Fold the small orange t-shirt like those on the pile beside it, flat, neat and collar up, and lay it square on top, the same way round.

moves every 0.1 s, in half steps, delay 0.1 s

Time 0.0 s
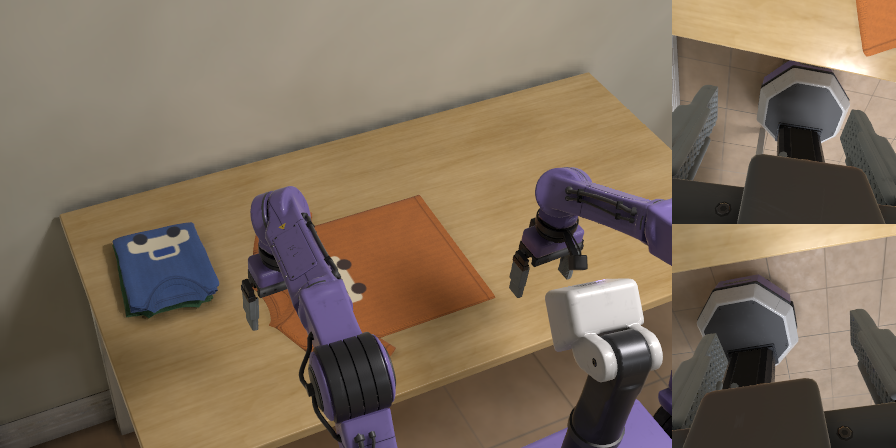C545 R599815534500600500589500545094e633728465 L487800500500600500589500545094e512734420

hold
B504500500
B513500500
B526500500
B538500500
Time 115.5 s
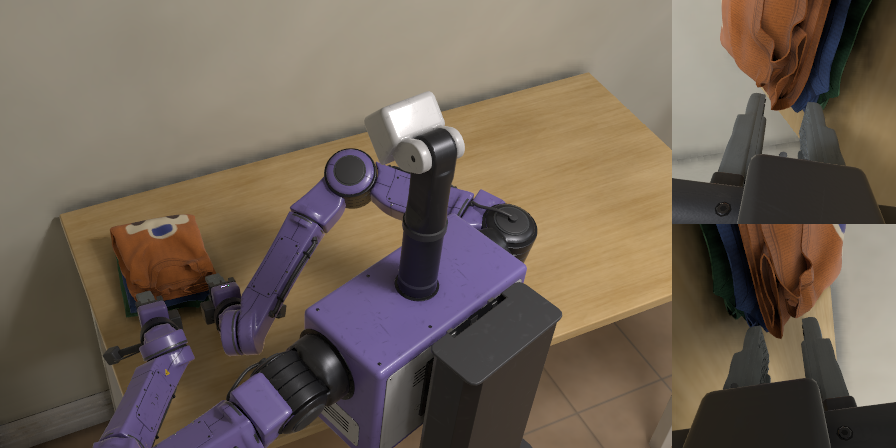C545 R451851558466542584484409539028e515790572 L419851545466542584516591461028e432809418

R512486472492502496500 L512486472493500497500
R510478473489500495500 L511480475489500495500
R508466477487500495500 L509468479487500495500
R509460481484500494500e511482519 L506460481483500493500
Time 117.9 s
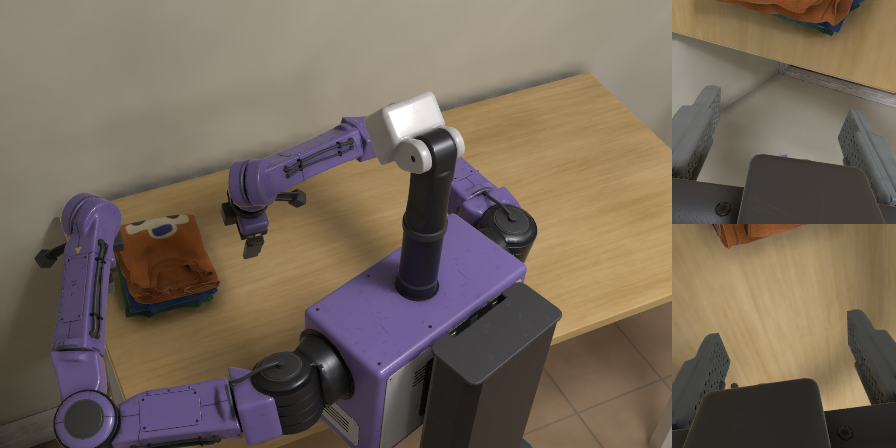C545 R464824572486592536465462586090e538786601 L400824546486592536534539414091e420803446

R510488549473500490500 L459488529473500490500
R508490543477500492500 L464490525477498492500
R505494528 L476494517
R502496513493500497500
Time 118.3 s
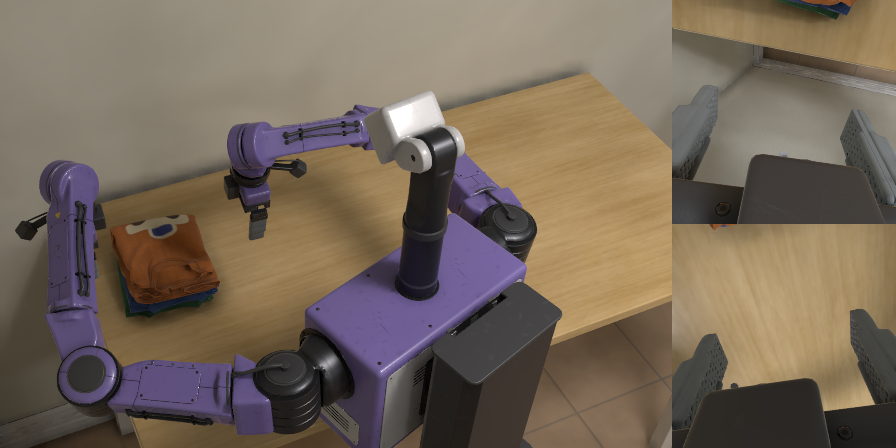C545 R466822581491597521464478590094e544788605 L393822551492598521536522409094e418798463

hold
L499500496500500500500
hold
L500500500
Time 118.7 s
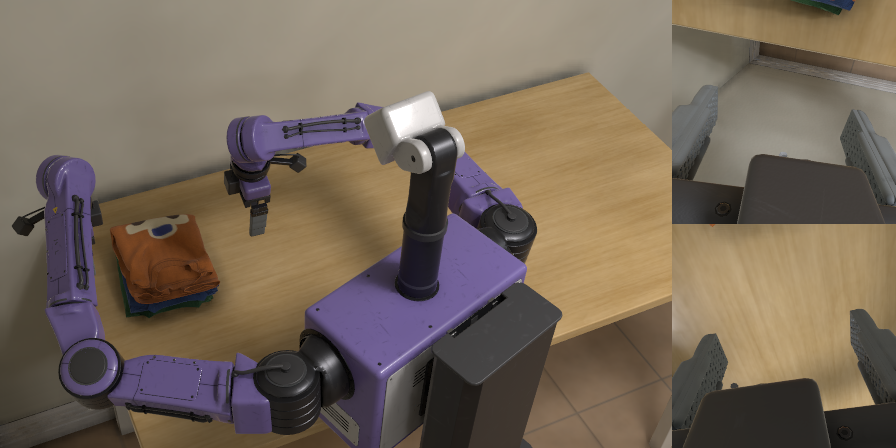C545 R466822581492598519463479591094e545788605 L392822552492598519537521409094e418797466

hold
R500500500500500500492 L500500503501500502492
R489502505506500501500e492508496 L501504512505500504500
R476506515510500503484e484512492 L503508525511500505487
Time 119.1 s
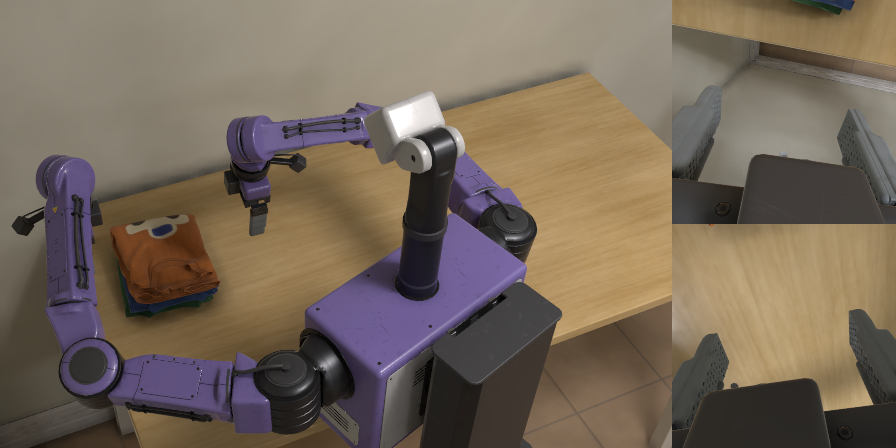C545 R466822582492598519463479591086e545788605 L392822552492598520536521409086e418797466

R465512523515502507500e480518489 L508510539513500505500
R458514530517502507488e479520488 L510512549516500506489
R454516532520500508500e471524484 L512516555519500506500
R451518535521500509488 L513518560521500509487
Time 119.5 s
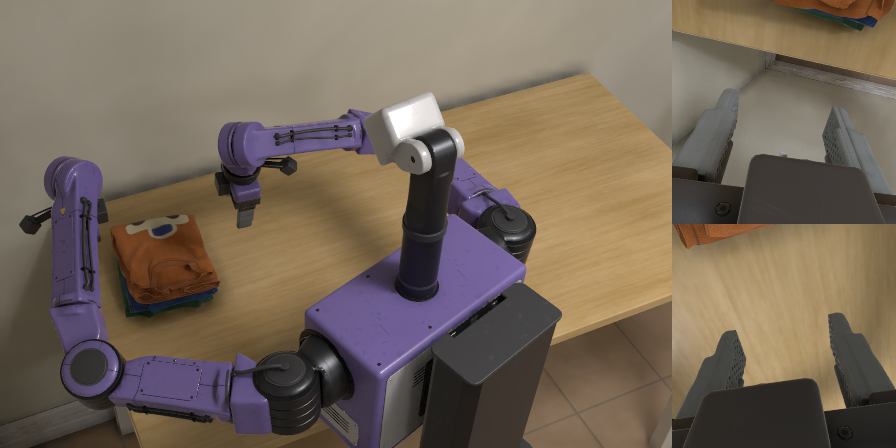C545 R460824585489596527465471589064e541791604 L393824559489596527536529411065e418800467

R448522534521500509500 L512520562521500509500
R446524538523500511488 L514524564523500511488e504532517
R445526539523498508500 L513526567523500508500
R446528541521498509488e475532479 L512528565523500508488e504522512
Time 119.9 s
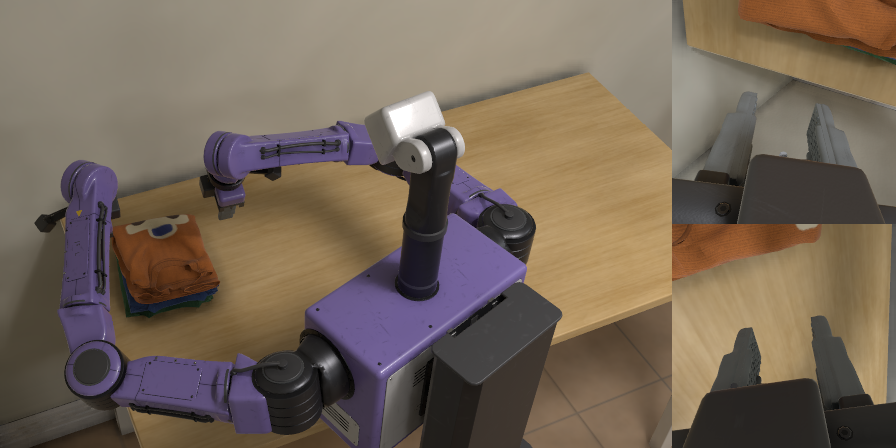C545 R451828592485591539467458584040e537795601 L395828570484591539534542416040e419803470

R447530540521500509500e476530480 L511530563520500508500e508532519
R451530538520500511490e479528481 L511532561520500508490
R453532534519500509500e481526479 L513534560517500507500
R456534534517498507492 L511534556517500507492
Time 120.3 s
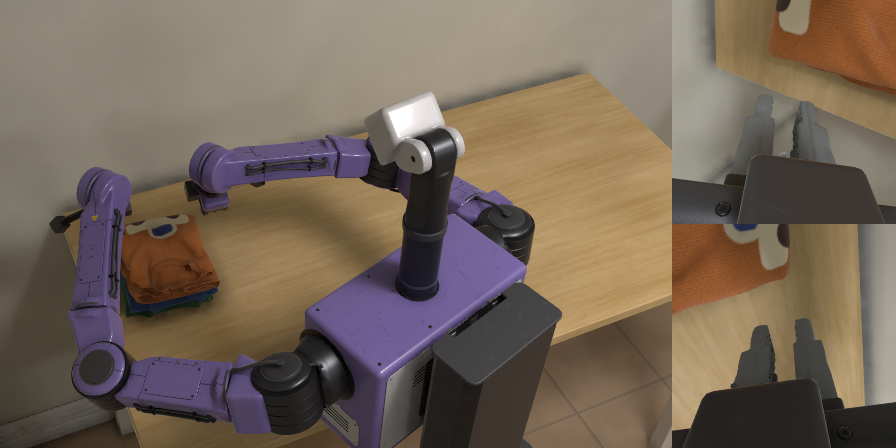C545 R442833598481585550469447579018e532800597 L397833581480585550532553422018e420809473

R458534530515498507500 L510534552515500507500
R462532529515498507497 L508532546515500507497
R466530524512500506500 L506532540512500506500
R470528524511500505495 L505530535511500505495
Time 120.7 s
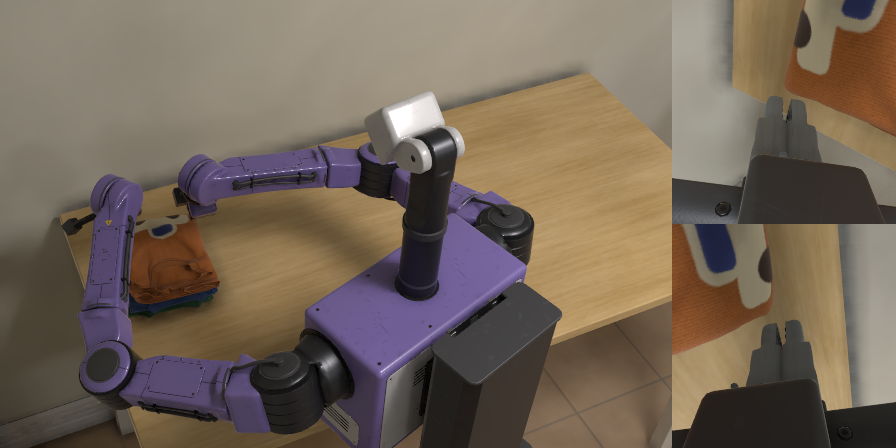C545 R435839604478579557470439574005e529803593 L399839589477579557529561426004e422813477

R474526519508500504500 L505526531510500503500
R480524517508498504500 L506526525
R489530508e495518493 L503530515504500502500
R495536503e500520497 L502534506
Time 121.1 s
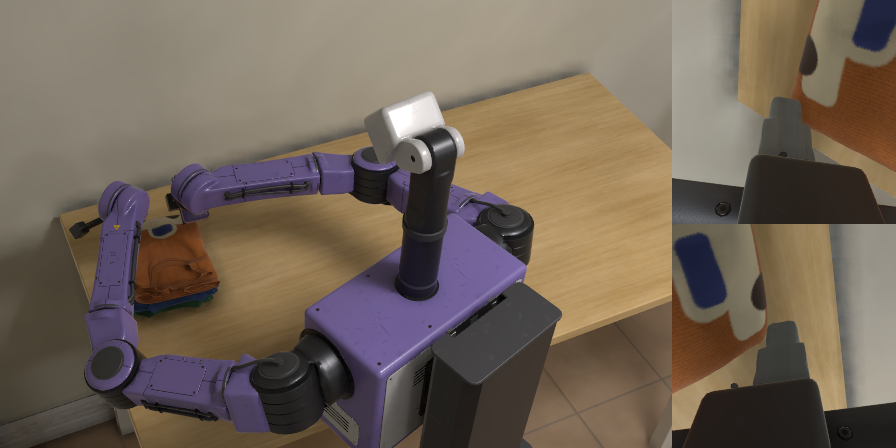C545 R431844607476576561472435570000e526804590 L400844595476576560528565429000e423816479

R500538497e498522497 L503536498
R503532493 L504532492
R507524485 L506526484
R511520477 L508518477e498514477
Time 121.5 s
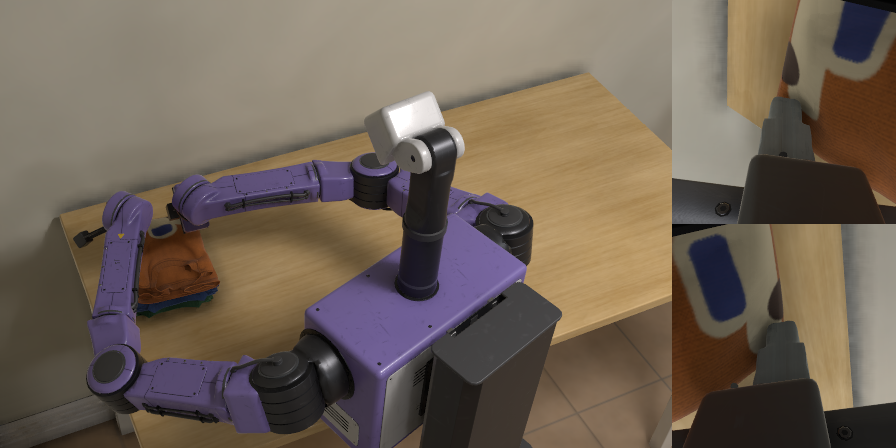C545 R430850607475575561472434570000e526807590 L400850594475576561528566430000e424818479

R512516469 L511516470
R513512466 L516512467
R513510464 L513510464
R515508465 L513510464
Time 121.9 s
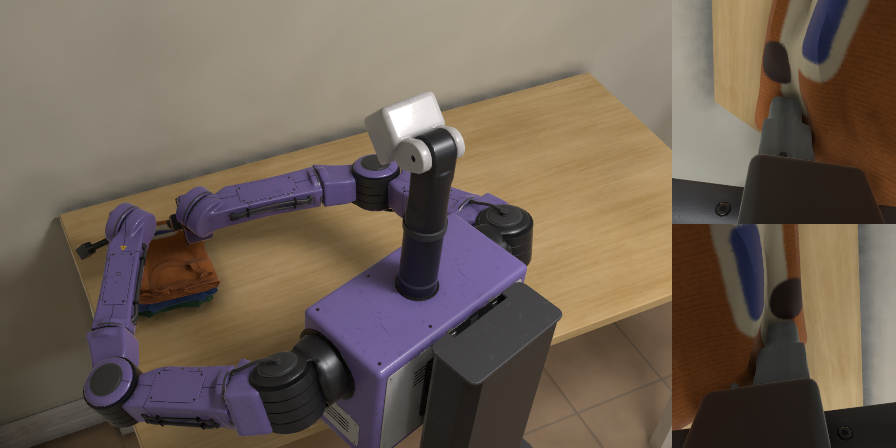C545 R432852602475575561472434570000e527809590 L402852589475575561528566430000e423820474

R516506464e503512500 L513508464
R515506462 L516506464
R515506460 L517506461
R517506461 L517506461e499506461
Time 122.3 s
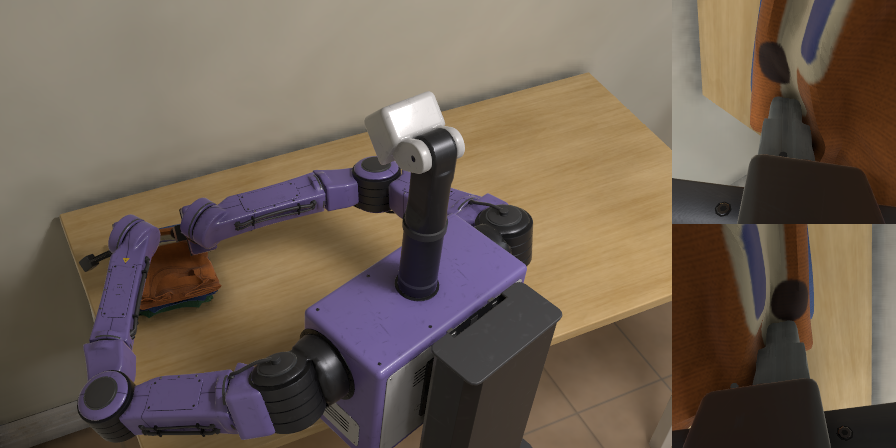C545 R435853595475575561472434570000e528810591 L404853583475575561528566430000e422820467

R517506461 L515506460
R517504461 L515504462
R515504460e497506495 L515504462
R515504460e499510496 L517506461
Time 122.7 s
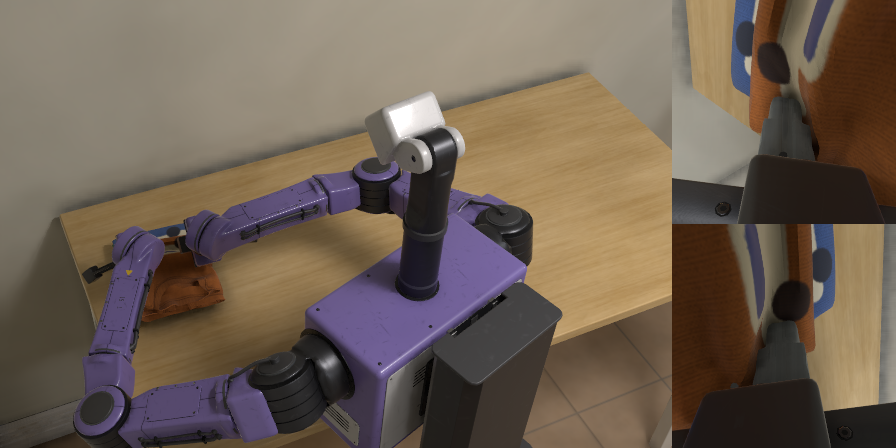C545 R438854589475575561472434570000e528811591 L407854577475575561528566430000e422820460

R515504460 L515506460
R515504460 L515506460
R515504460 L515506460
R514504458 L515506460
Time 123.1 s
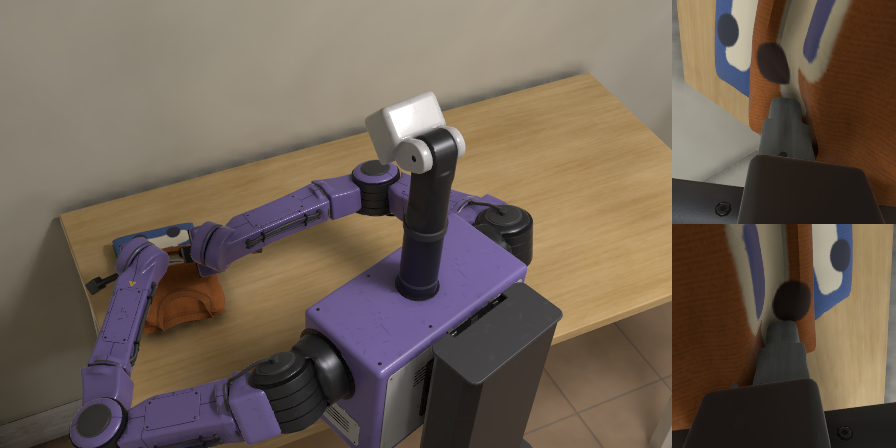C545 R441854582475575561472434569000e527812590 L410854570475575561528566430000e422819453

R515506460e494506492 L515506460
R515506460e493508490 L514506458
R515506460e493506490 L514506458
R516506457e493504490 L515506460
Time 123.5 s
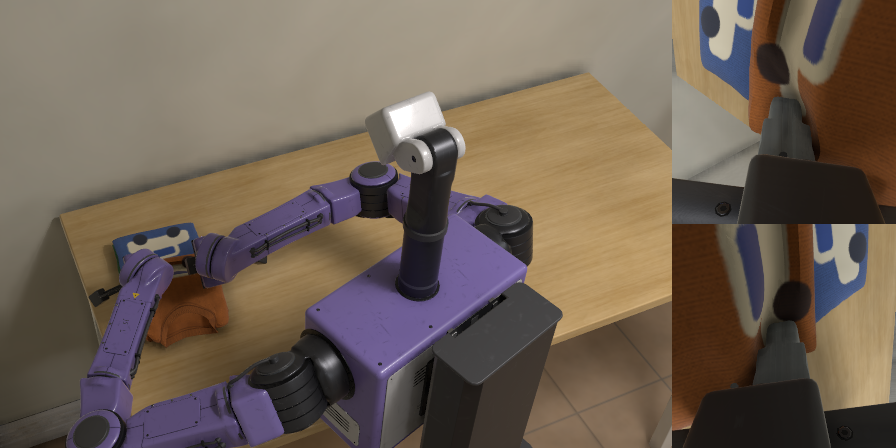C545 R443854575475575562472433569000e527812589 L413854563475575561528566430000e422817446

R516506457e492504489 L515508460
R516506457e492504489 L517508458
R516506457e492502489 L516508457
R517506458e493502490 L516508457
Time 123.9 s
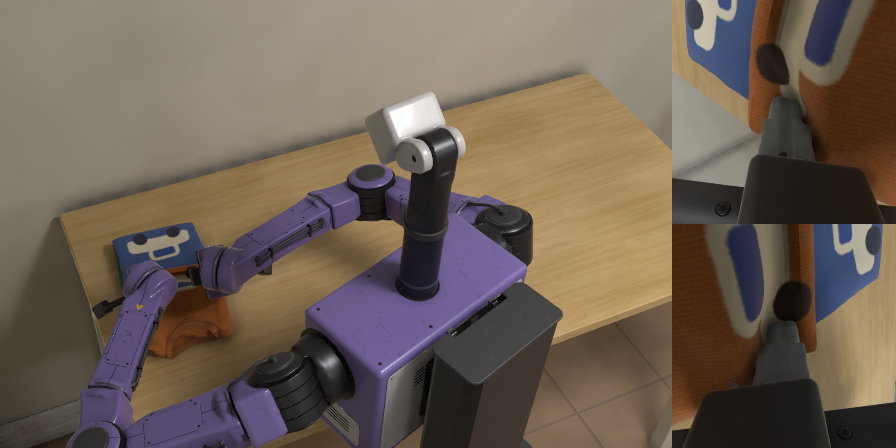C545 R446854568475575562472433569000e525813587 L415854556475575562528567431000e423815439

R517506458 L515508460
R515506460 L514506461
R512500465 L512500465
R511494467 L511494467
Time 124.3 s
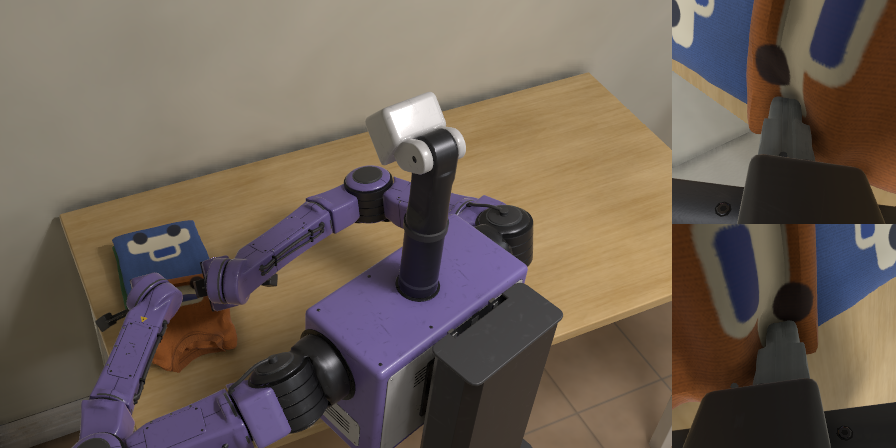C545 R449854561475575562472433569000e524812585 L418854549475575561528566431000e425812433

R511484470 L511484470
R510476473499502498514 L510476473499500498514
R510472483497502500508 L507472483499500498508
R509474491497500500513 L502474489
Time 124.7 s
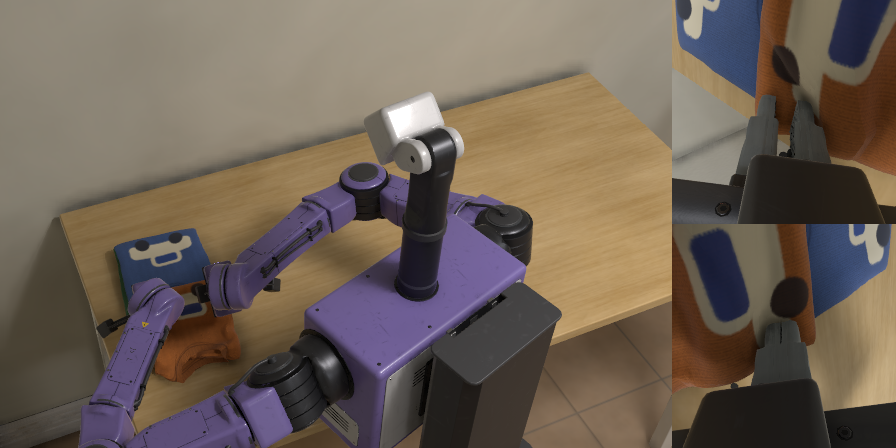C545 R450851556475575561472434570010e522809584 L420851544475575561528566430012e426808427

R507474500496500498500 L496474498496500498507
R505472504495500496509e501464509 L492472499493500497516
R509468506492500496500e504462512 L489468498493500497500
R513464508490500497511e510470517 L487464495490500497511
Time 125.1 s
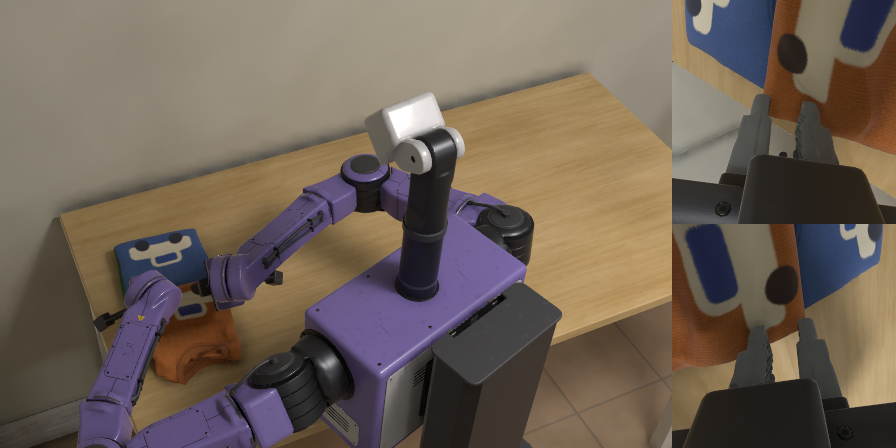C545 R452847556476577559471436571022e522804585 L419847543476577559529564428022e426806427

R519462509489500495500 L484462494489500495500
R520460511487500495512 L479460495487500495512
R522460514487500495500 L475462496487500495500e491502521
R523458515485500493512 L469458495484500494512
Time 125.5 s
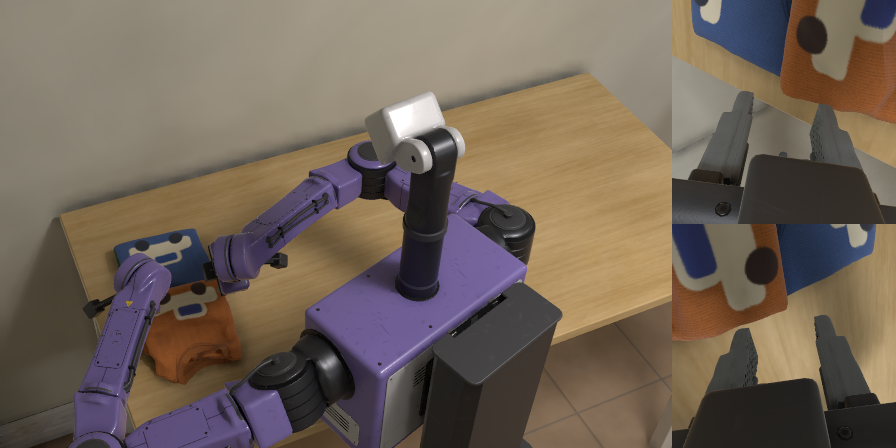C545 R455840557478581554470442576045e524799588 L416840542478581554531558425045e425805429

R525458521483502493500 L466458497483500493500
R526458530481502491512 L461458503480500492512
R528460544479500491500e541492540 L453460514480500492500
R528462556479500491510 L446462524477500492510
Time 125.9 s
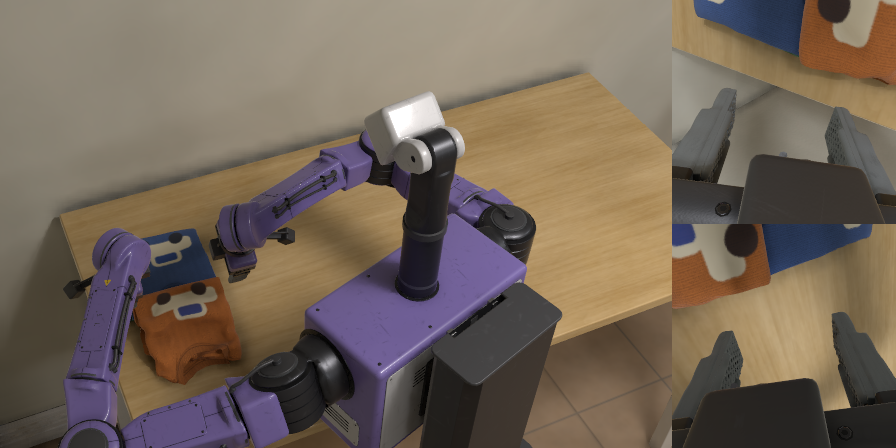C545 R459833561482587545468452581069e529795594 L410833542482588545533548419069e423805435

R525466566476500490500e549488541 L439464531476500490500
R524466571476502490509 L434466535476500490509
R524468571476500490500 L434468535477500492500
R521470568479500491506 L437470535478500493506
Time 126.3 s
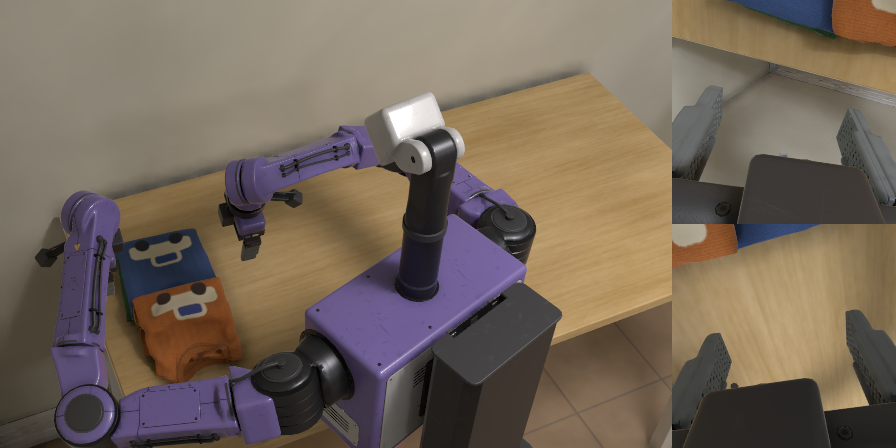C545 R464827573487594532465466587088e537793601 L399827547488594532535534413088e419804449

R521476564480500492500 L444474532481500494500
R517480554483500493500 L451480528482500496500
R511488536e518502512 L467486519
Re509504506 L484494509494500499500e501496529
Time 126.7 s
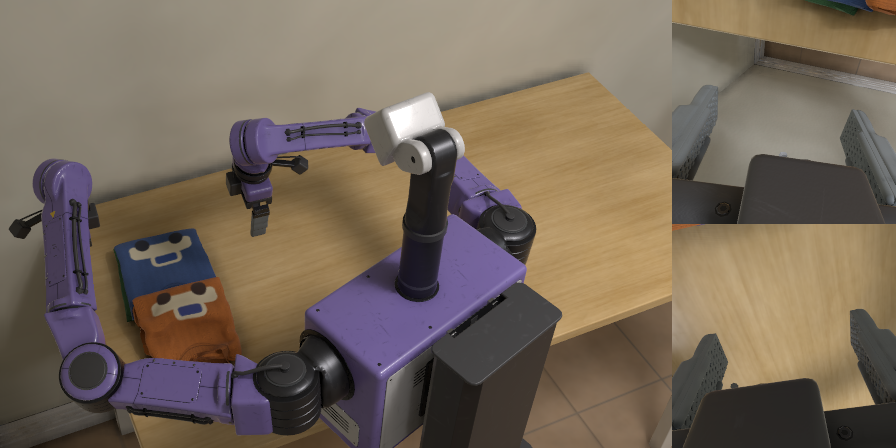C545 R467823583491598520464478590094e544792606 L390822553492598521536522409094e418799465

R502498503
hold
hold
R502502489497502500500 L507504493
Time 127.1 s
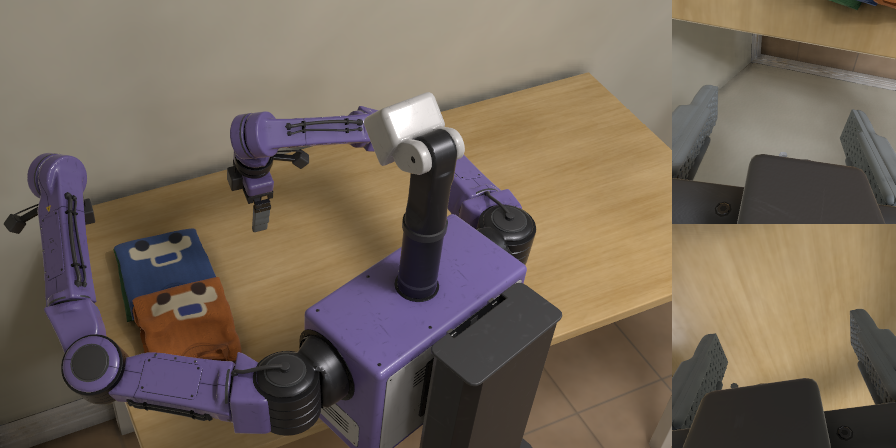C545 R467822584492598520463479591094e545792606 L388822553493598519536521409094e419799469

R505506477 L516506481497498500500
R508508463496500498500 L522510469496498498500
R508510455496500498500e492504496 L528510463493500497500
R508512450493500497500 L533512460493500497500
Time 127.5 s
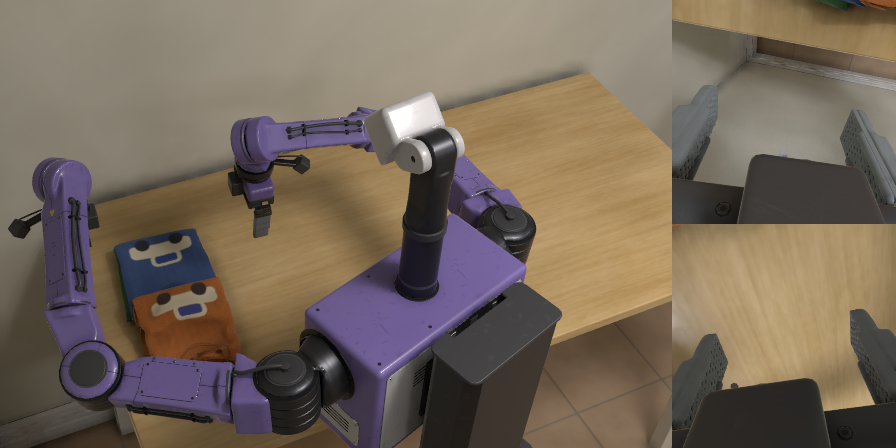C545 R468823580493598518464481591094e545792606 L391823550493598518537519409094e418799466

R508516445493500497500 L538514456493500497500
R510516441492500496500 L540516452492500496500e501506453
R511516436492500496500 L541516447492500496500e502508454
R511516433492500496500 L542518445492500496500
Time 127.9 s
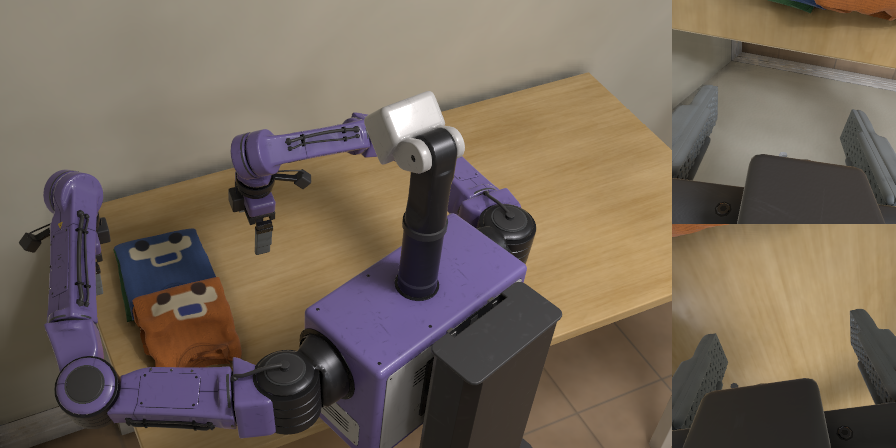C545 R470826571495599514464485592094e543792605 L397826542494599514537515408094e418799458

R512518430490500497500e482506488 L544518444492500496500
R513518429490500497500e482512488 L545518443492500496500
R512518430490500497500 L545518443489500495500
R512516430493500497500 L545516443489500495500
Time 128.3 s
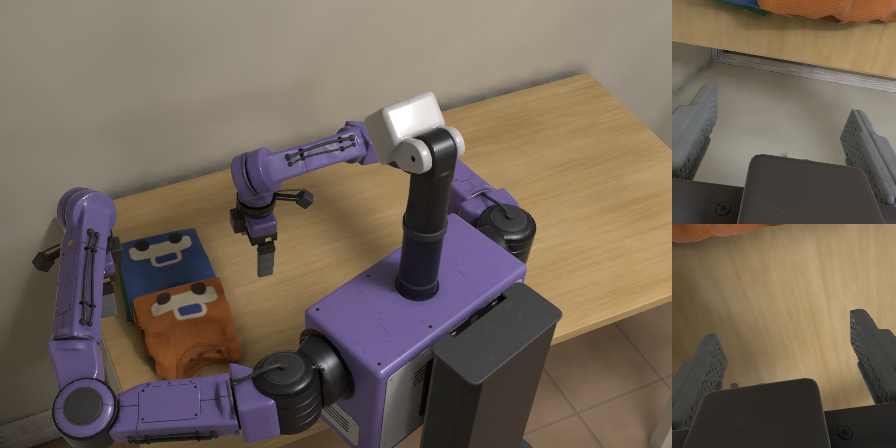C545 R472829559496600509463490593094e540792603 L405829532496599510537511408094e419800449

R511518433493500497500 L545516446491500494500
R511516436493500497500 L542516448492500496500
R510516441490500497500e478514483 L540516452492500496500
R511514446 L538514456
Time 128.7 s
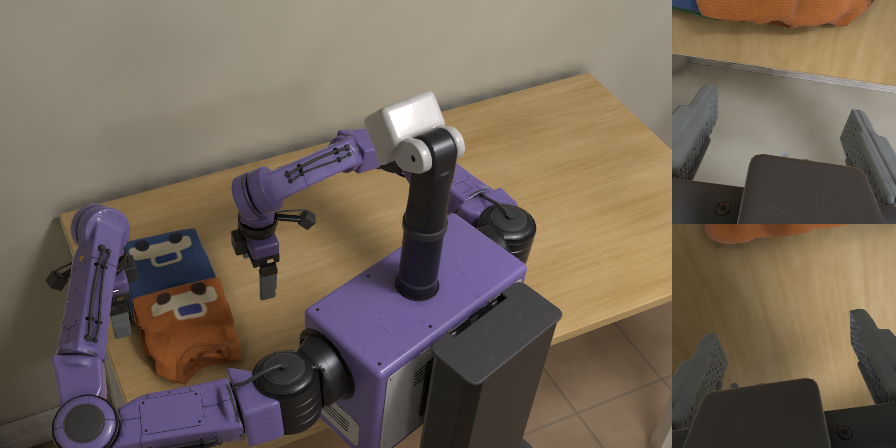C545 R473832547498600505463495593094e536793600 L412832523498600505537505407094e421799441

R510514451493498497500 L533512460493500497500
R508510455494498499500 L529510465493500497500
R505508462494500499500 L525508470
R504506475 L516506481
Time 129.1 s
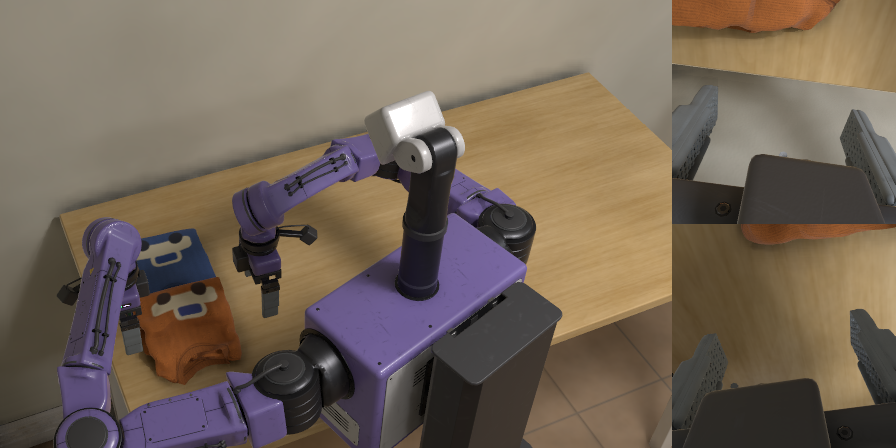C545 R475834539499600501463499593094e533794598 L418834516499600501537501407094e423798434

L509504491499500498500
R502500499499500498500
R501500502 L500500500
hold
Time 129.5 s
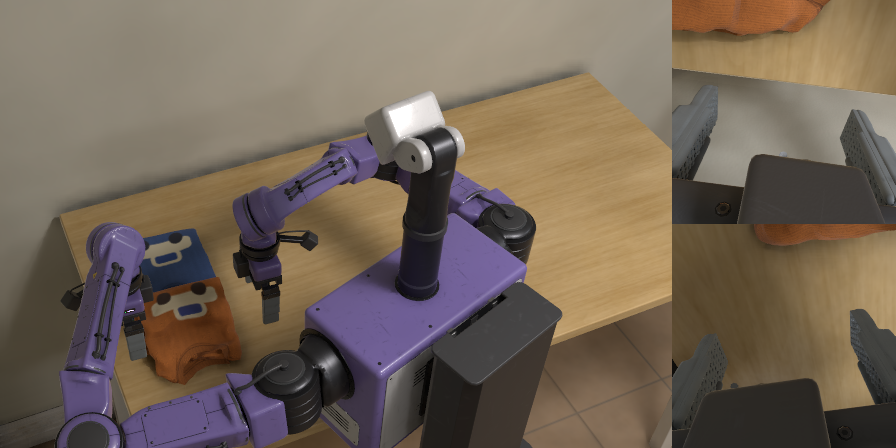C545 R475834537500600500463500593094e532795597 L420835514500600500537500407094e423798432

hold
hold
R495506496501500502493 L506506501500500500495
R489514495501500502487e490518493 L510514503500500500489
R484522492 L512522504501500502500
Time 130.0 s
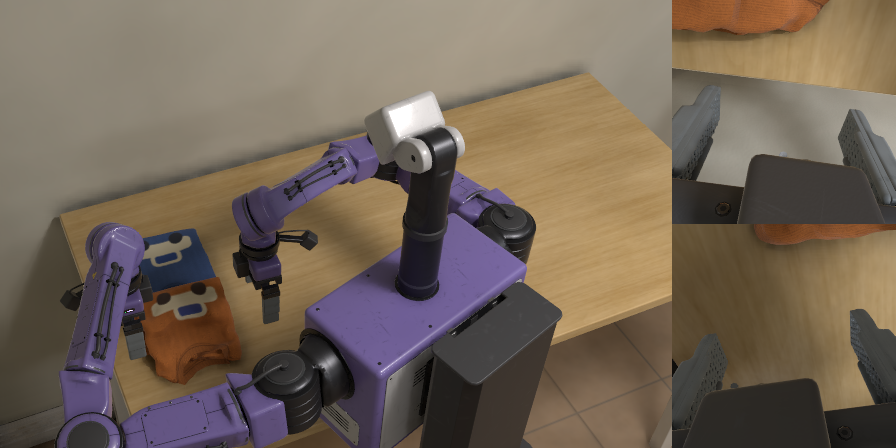C545 R475835537500600500463500593089e532795597 L420835514500600500537500407089e423798432

R480526489503500500493 L515526504503500500494
R477530489 L518530504503500500500e503512493
R476534487504500502493 L521534505503500500495e503514493
R475536486 L521534505504500502500e503514498
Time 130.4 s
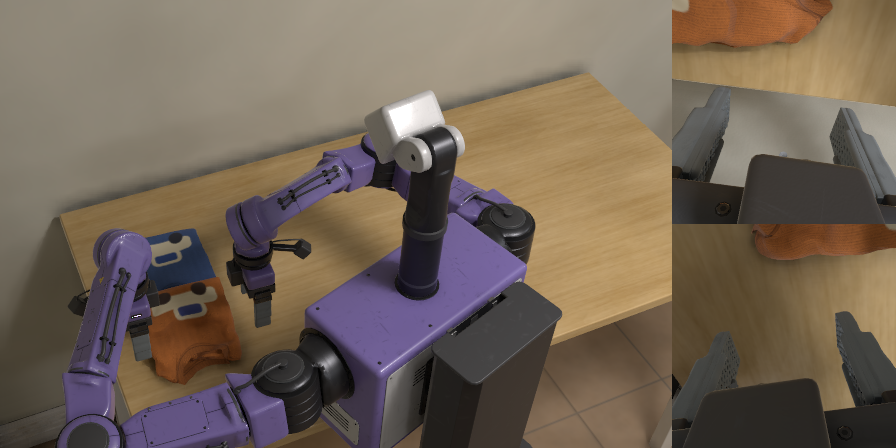C545 R472839535500600501463499593074e529798594 L422839515500600501537501407077e424799432

R474536487504500502493 L522536507504500502494
R474536487504500502500 L523536505
R475536486504500502494 L523536505504500502495
R476532487 L521532505
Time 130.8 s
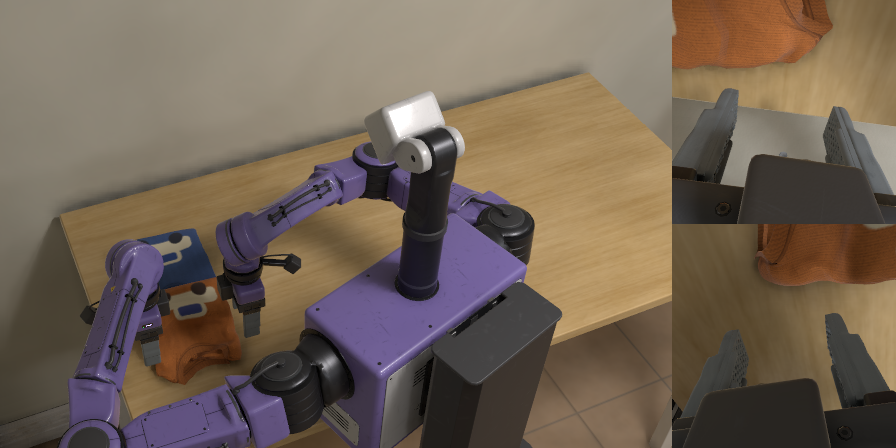C545 R467845533499600503463497593060e526802590 L426845516498600503537503407066e424801431

R477530489502500503493e485522479 L518530504503502500494
R481526491e490526483 L515526504503500500500
R484522492 L515522504503500500500
R491518494 L510518503
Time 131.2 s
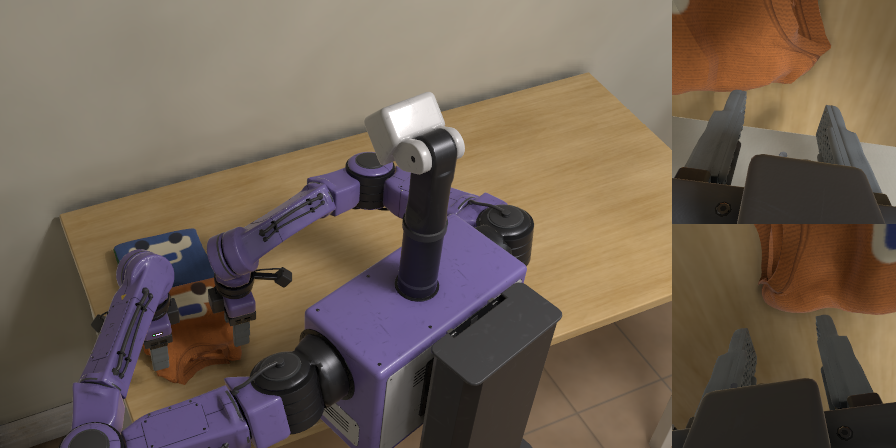C545 R463851531498600505463495593047e523805587 L429851517498600505537505407055e424802431

R495518496 L506518501
R499520498 L501520502
R500522500 L500522500
R500526500 L500526500
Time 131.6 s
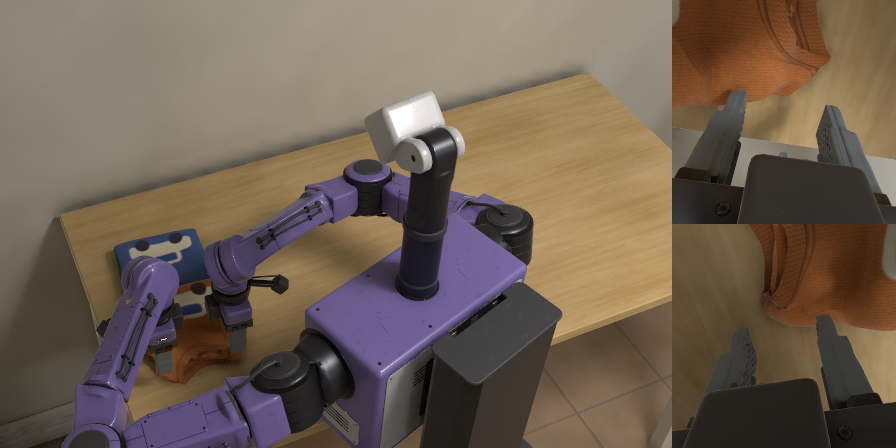C545 R462854530498600505463494593047e523808585 L430854517498600505537506407055e424803431

R500528500 L500528500
R500530500e502524496 L500530500
R501532502e502526496 L500532500
R501532502e502524496 L500532500
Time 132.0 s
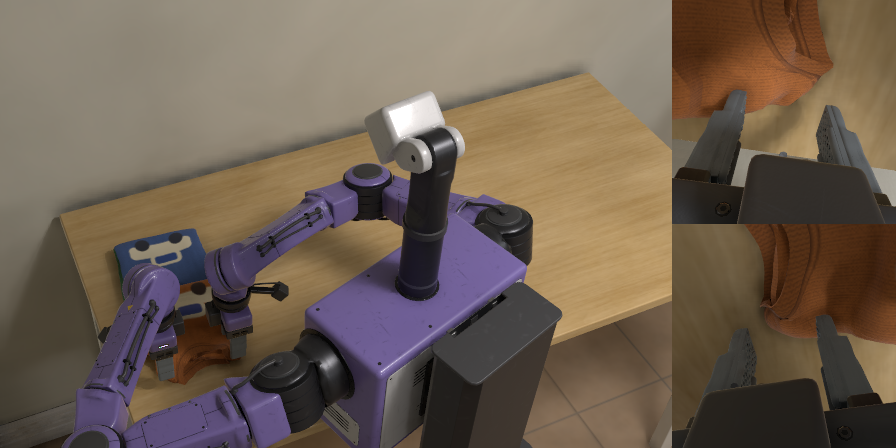C545 R462859530498600505463494593047e523811585 L430859517498600505537506407055e424804431

R500530500e502520496 L500532500
R500528500e502518496 L502528499
R500526500e502518496 L502526499
R503524500e502516496 L502522499
